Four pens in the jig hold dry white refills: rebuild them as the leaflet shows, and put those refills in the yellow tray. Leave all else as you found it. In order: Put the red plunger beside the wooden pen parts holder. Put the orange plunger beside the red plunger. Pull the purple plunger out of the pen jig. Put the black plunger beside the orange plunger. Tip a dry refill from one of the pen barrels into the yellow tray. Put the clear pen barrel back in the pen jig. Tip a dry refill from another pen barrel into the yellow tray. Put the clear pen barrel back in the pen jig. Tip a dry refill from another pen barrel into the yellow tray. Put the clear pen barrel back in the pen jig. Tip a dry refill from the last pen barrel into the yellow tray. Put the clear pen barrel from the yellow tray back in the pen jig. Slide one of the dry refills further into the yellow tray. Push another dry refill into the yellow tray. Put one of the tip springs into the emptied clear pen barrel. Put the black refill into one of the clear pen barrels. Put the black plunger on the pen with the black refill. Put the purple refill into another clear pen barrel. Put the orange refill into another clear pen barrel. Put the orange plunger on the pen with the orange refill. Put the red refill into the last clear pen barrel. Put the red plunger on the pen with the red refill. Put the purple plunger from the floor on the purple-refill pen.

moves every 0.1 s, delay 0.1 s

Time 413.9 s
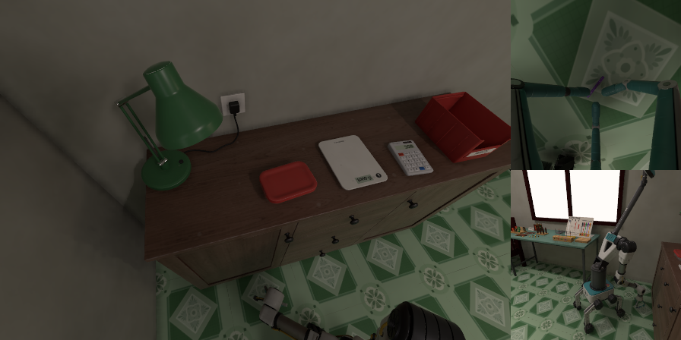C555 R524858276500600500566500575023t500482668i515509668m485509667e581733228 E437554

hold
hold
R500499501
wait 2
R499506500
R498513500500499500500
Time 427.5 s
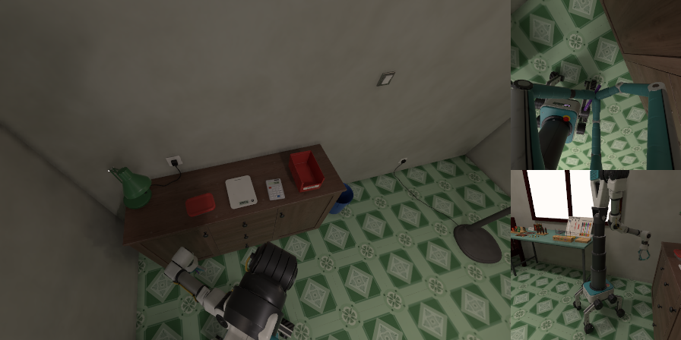C554 R416848320500600500569499572002t500492666i505504668m494504668e479744263 E437554

hold
Re505503505
Re512507512
R500499500e518510518
Re520510521
R500497500500500502500e521510520
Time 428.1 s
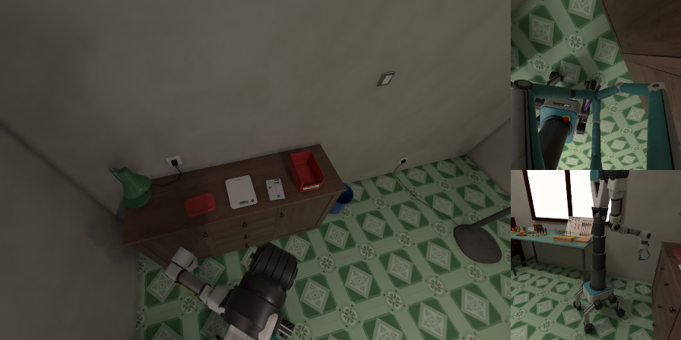C554 R416848320501600501569499572002t500492666i505504668m494504668e483746266 E437554

R501491500501499505500e528509513
R501483500503497509500e537510507
R501474499505495514500e547510500
R500467499507493517500e551508492
R500463499508492520500
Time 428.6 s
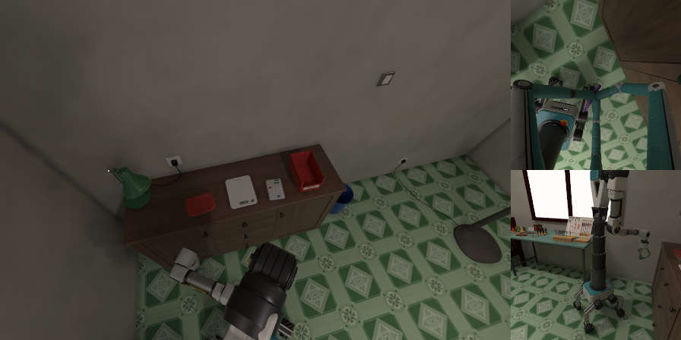C554 R415843321490599505567503575002t500492666i505504668m494504668e496750271 E437554

R500461500509492521500
R500460500509492521500
R500460501509492521500
R500461501509491522500
R500462502509491522500e550495499
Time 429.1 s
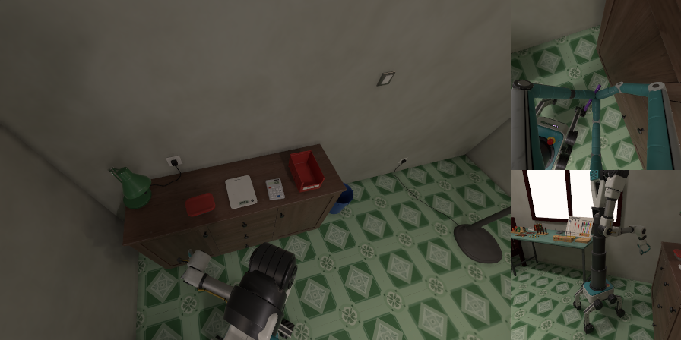C554 R413826322460590514555512583002t500492666i505504668m494504668e517751264 E437554

R500462501509492522500e549493503
R499462501509492522500
R499462501509492522500
R499463502509492522500
R499463502509492522500
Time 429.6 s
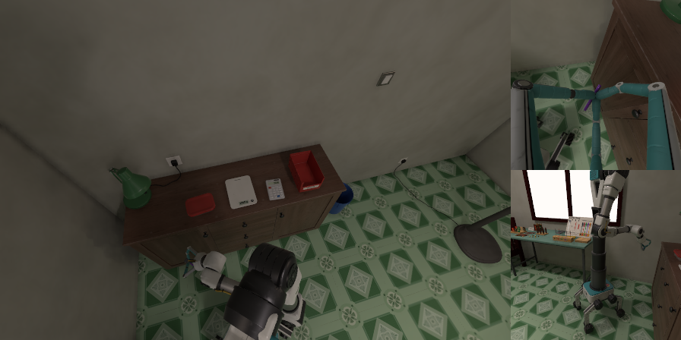C554 R410809323432571518540515591002t500492666i505504668m494504668e536748264 E437554

R499463502509492522500
R498463502509491522500
R498464502509491522500
R497464503509491522500
R497464503509492521500
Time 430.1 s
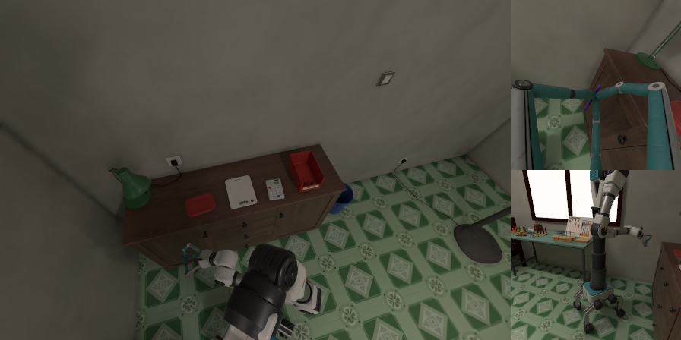C554 R408791324411544516523512596002t500492666i505504668m494504668e552744273 E437554

R497464503509492521500
R496464503509492521500
R496466503508492521500
R496468503508492520500
R497474502506494516500
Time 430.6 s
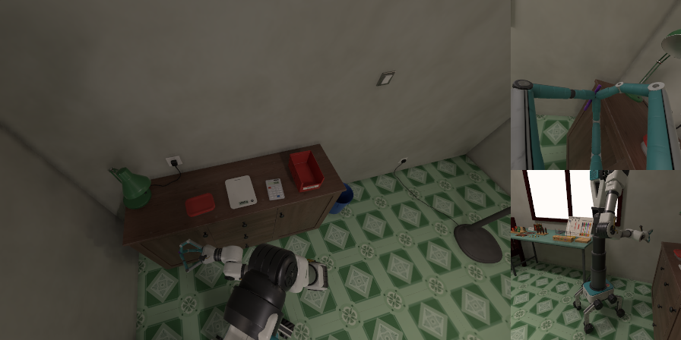C554 R406774325401513509509505599002t500492666i505504668m494504668e560740291 E437554

R497481501505495512500
R498489500
hold
hold
hold
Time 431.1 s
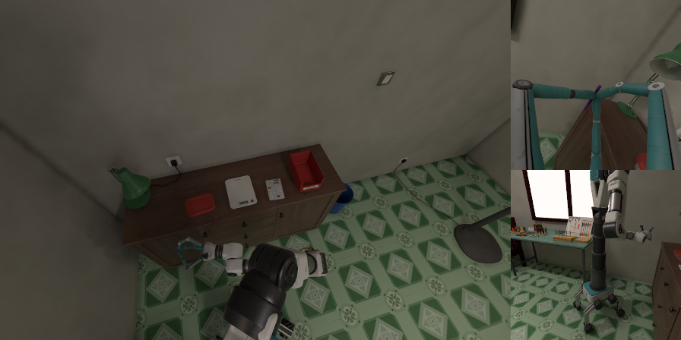C555 R405767325400500504504500600002t500492666i505504668m495505667e561737302 E437554

hold
hold
hold
R500499498
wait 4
B497499500
B489496500
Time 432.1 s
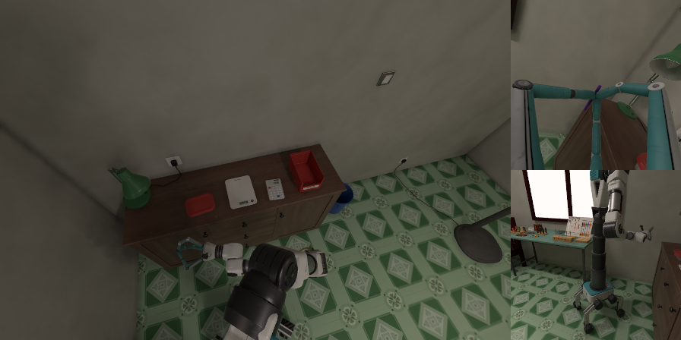C555 R405767325400500504504500600002t500492666i505504668m495505667e561737302 E437554

B478492500
B467487501
B457484501
B448481501
B442479501
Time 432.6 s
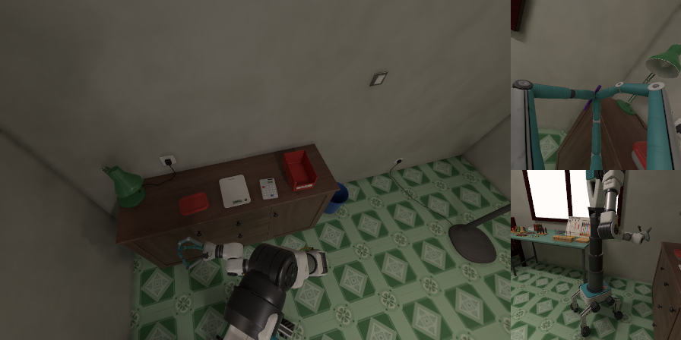C554 R406768326400500504504500600002t500492666i505504668m495505667e563737304 E437554

B438477501
R500499498 B436477501
B436477501
B439478501
B443479501
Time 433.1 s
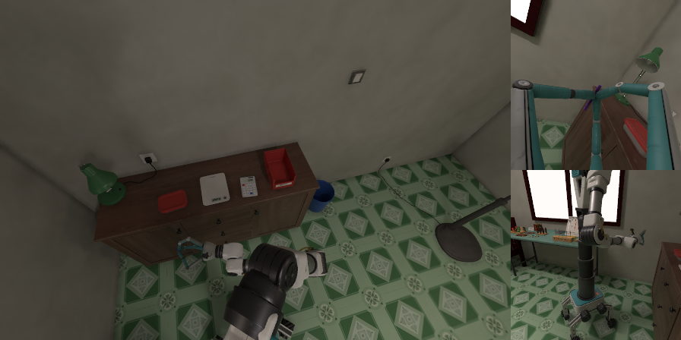C554 R405768325400500504504500600002t500492666i505504668m495505667e561737303 E437554

B449481501
B457484500
B468488500
B479492500
B490497500
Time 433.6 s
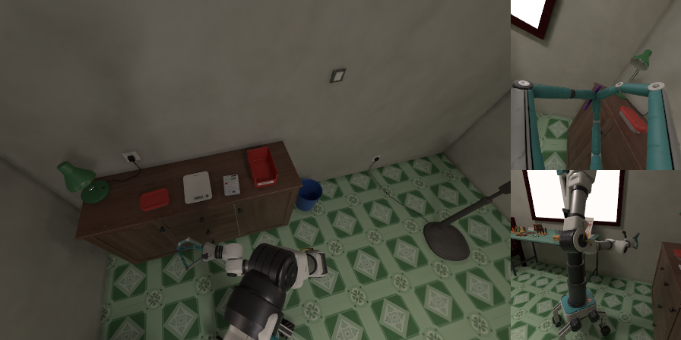C555 R404767324400499504504500600002t500492666i505504668m495505667e559738301 E437554

B497502501
B498508503
B497514505
B495520507
B493526509
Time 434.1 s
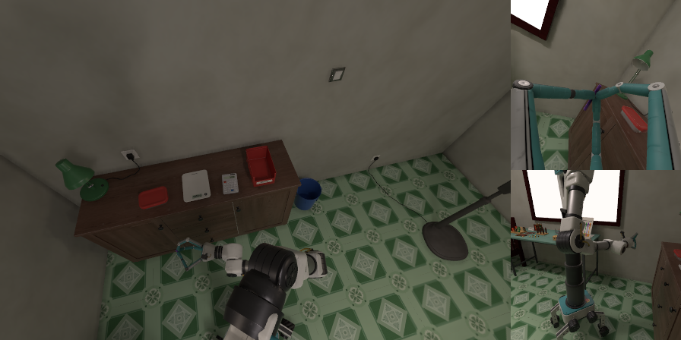C555 R404768323400500503503500600002t500492666i505504668m495505667e560738299 E437554

B491532512
B489537514
B488543515
B486548517
B485553519
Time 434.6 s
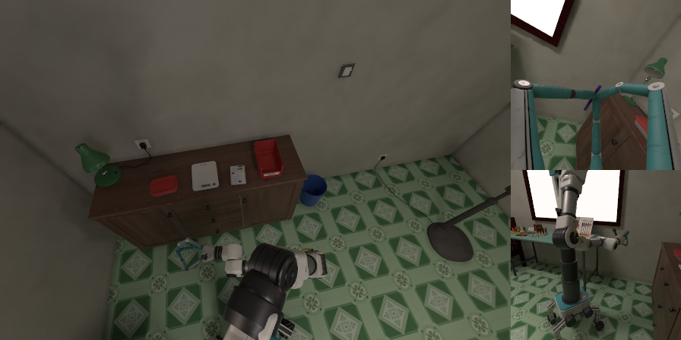C555 R404768323400500503503500600002t500492666i505504668m495505667e559738299 E437554

B483557521
B482560522
B481564523
B481567524
B480569525
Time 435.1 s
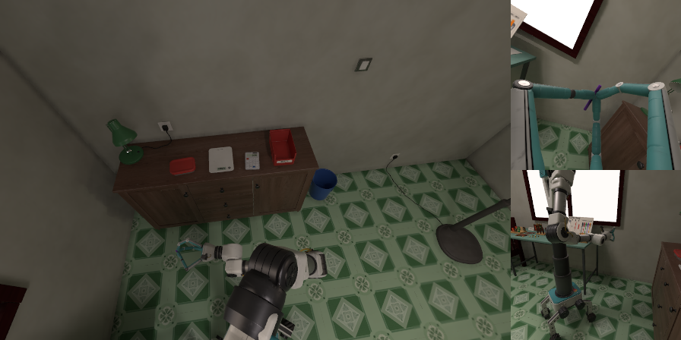C555 R404767323400500504504500600002t500492666i505504668m495505667e560738300 E437554

B479571526
B478573526
B478573526
B478573526
B478573527
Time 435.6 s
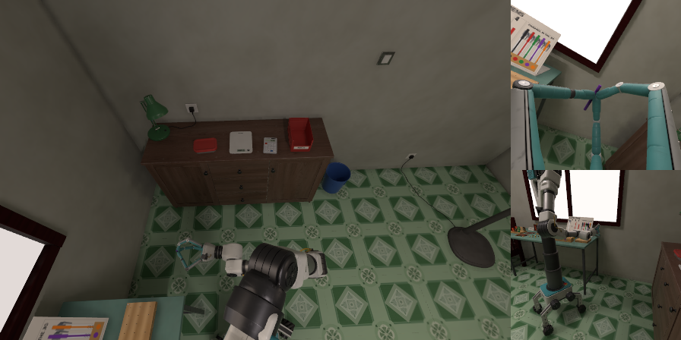C555 R404768324400500504504500600002t500492666i505504668m495505667e560738301 E437554

B479572526
B479571526
B480569525
B480566524
B482563523
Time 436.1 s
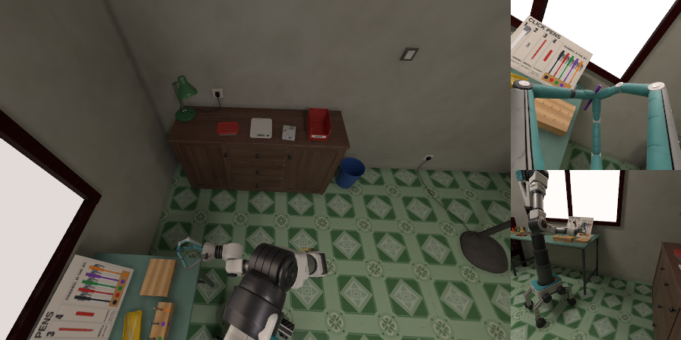C555 R405768325400500504504500600002t500492666i505504668m495505667e561738302 E437554

B483560522
B484556520
B484552518
B486547517
B488542515
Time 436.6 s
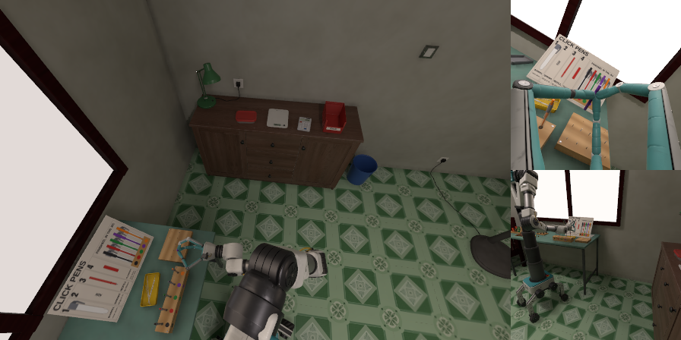C554 R405768326400500504504500600002t500492666i505504668m495505667e561737303 E437554

B490536513
B491531511
B493525509
B495519507
B497512505
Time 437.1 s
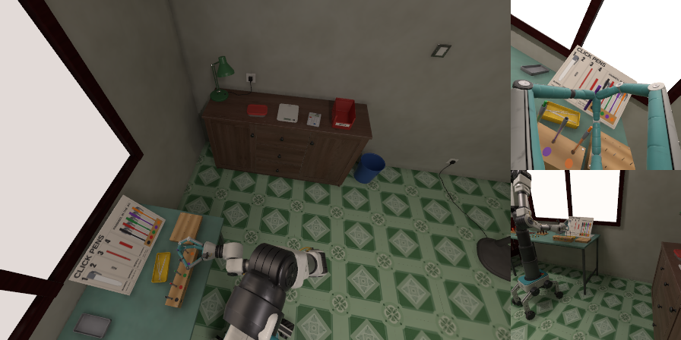C554 R405768326400500504504500600002t500492666i505504668m495505667e562737304 E437554

B498506502
hold
hold
hold
hold
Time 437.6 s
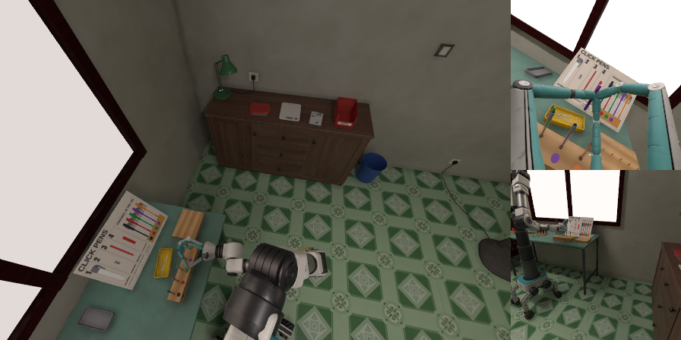C554 R405768326400500504504500600002t500492666i505504668m495505667e561737304 E437554

hold
hold
E509501
E531505
E562511
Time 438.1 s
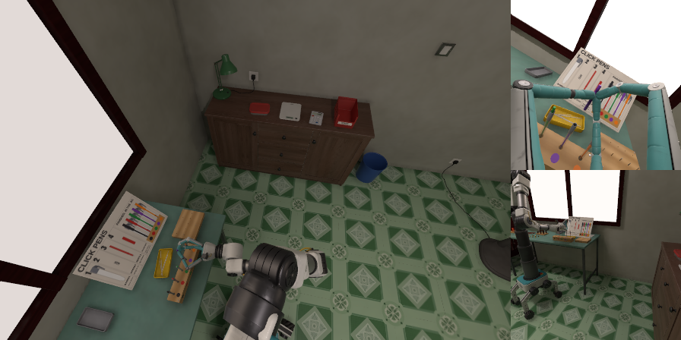C555 R405768325400500504504500600002t500492666i505504668m495505667e561737302 E437554

E595517
E624522
E645526
E658528
E660529
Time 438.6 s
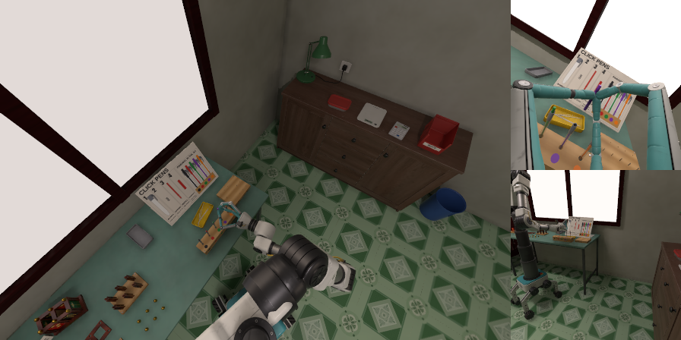C559 R459766361414500550550500586002t500492666i505504668m495505667e586736268 E465559

E652527
E634524
E607519
E574513
hold
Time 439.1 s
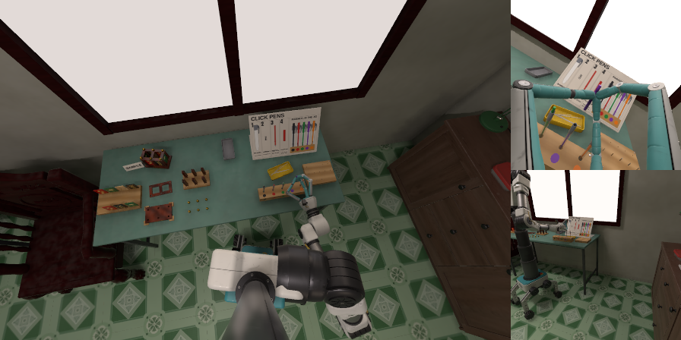C567 R559764358473500596596500527002t500492666i505504668m495505667e586734202 E509567

hold
hold
hold
hold
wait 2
R499508501
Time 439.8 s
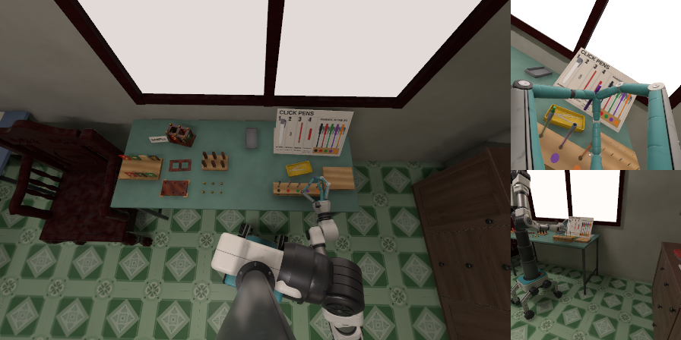C568 R576764349487500599599500513002t500492666i505504668m495505667e580734191 E517569

R500516502
R500523503
R499523503
R499520503
R499515501
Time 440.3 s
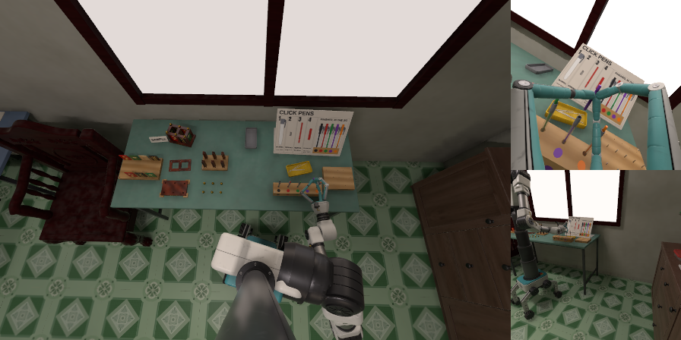C568 R576771350487500599599500513002t500492666i505504668m495505667e581735194 E517569

R499509500
hold
R499500500
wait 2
R499500499
R498501499
R498502499
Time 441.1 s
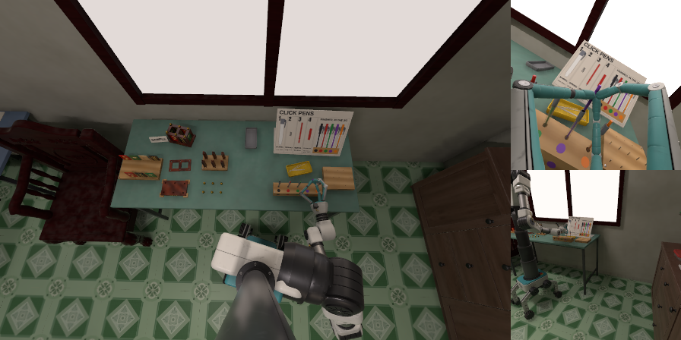C568 R576775350487500599599500513002t500492666i505504668m495505667e581736196 E517569

R498502500
hold
R499501501
hold
R499501501
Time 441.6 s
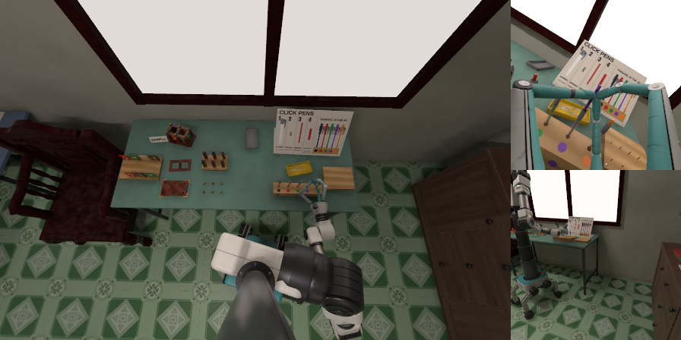C568 R576776350487500599599500513002t500492666i505504668m495505667e581736196 E517569

R499501501
R499501501
R499501500
R499501500
R499501499
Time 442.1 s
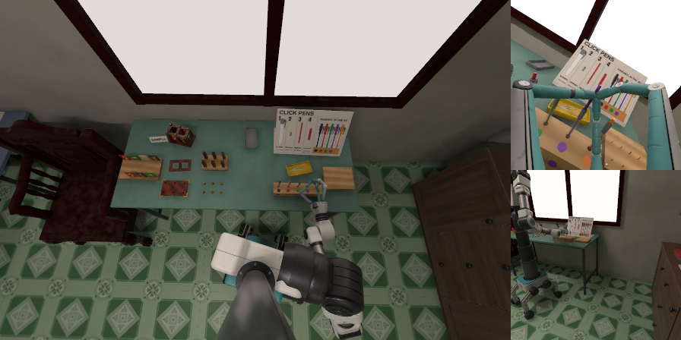C568 R576777350487500599599500513002t500492666i505504668m495505667e581736197 E517569

hold
hold
hold
R499502500
R499506500
R499508500
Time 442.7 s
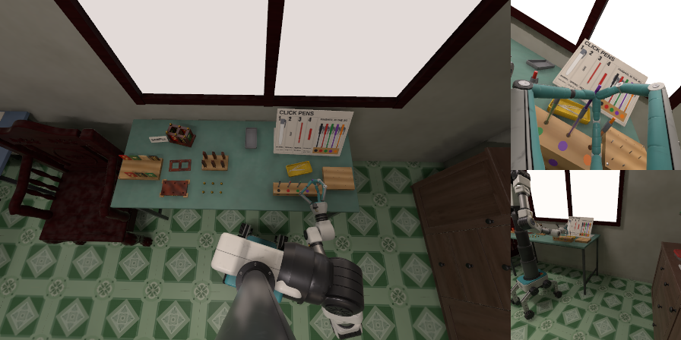C568 R576777350487500599599500513002t500492666i505504668m495505667e581736197 E517569

R499508500t500503499
Rt500501500i499498497m501498498
R499502500t500495501i505501499m495501499
Rt500492501i509504499m492503500
Rt500492502i509505501m491504502
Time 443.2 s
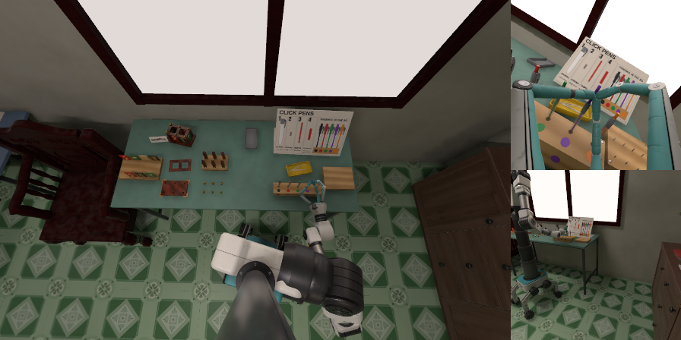C568 R576780350487500599599500513003t500491666i506504667m494504666e581737198 E517569

Rt500496501i505503501m495503501
hold
hold
hold
R499487498501499499500
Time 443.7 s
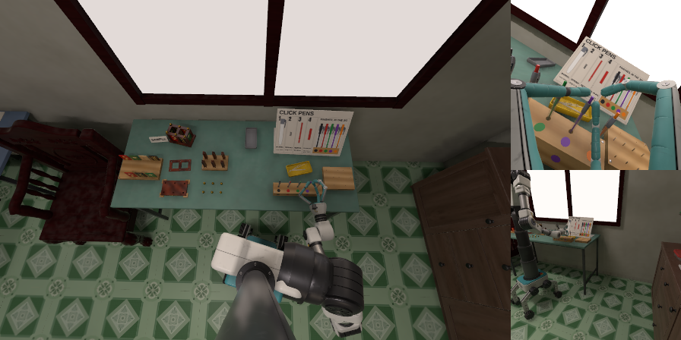C568 R576780350487500599599500513021t500483668i514508668m485508668e581737198 E517569

R500477497501498497500
R501473496501494493500
R502477497501489489500
R502482498501485485500
R503484499501483484500
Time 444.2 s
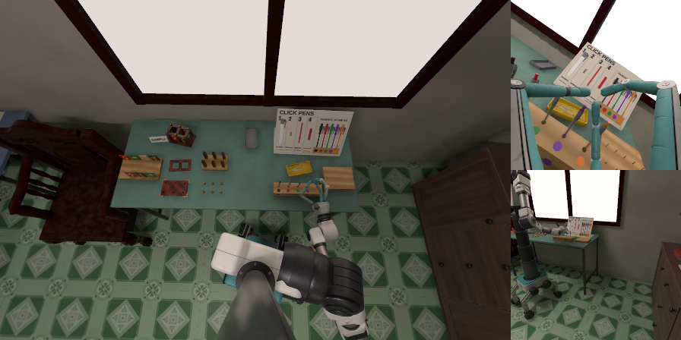C568 R576773349481500598598493519021t500483668i514508668m485508668e588733196 E517569

R503485499501483483500
R503485498501483483500
R502484499501483483500
R502484499501483483500
R502483500501483483500
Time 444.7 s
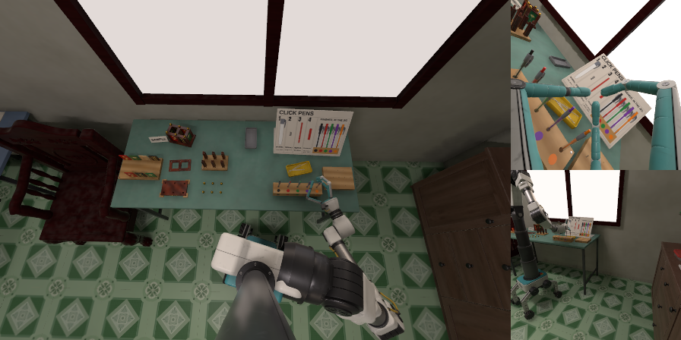C568 R576767348458506591586470541021t500483668i514508668m485508668e611721201 E517569

R502483500501482483500
R501484500501482483500
R501485499501482483500
R501488499501483483500
R501491499501483482500
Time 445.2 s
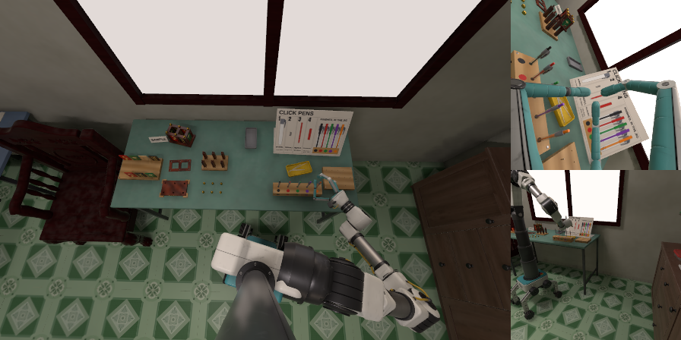C568 R575762347440518578563451560021t500483668i514508668m485508668e629704212 E517569

R501495500501483482500
R500497501501483483500
R500499501500483483500
R499500501500483483500
R500500501500483483500
